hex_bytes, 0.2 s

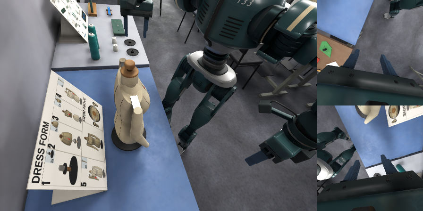R -44 315 603, 1 100 -1, -99 1 -14, 62. L 336 365 147, 0 100 1, 87 0 49, 62. Base. Camera 704, 12 78 61, 99 -16 0

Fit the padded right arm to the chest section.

6E08A6829800800800707800800800800800800708800800800
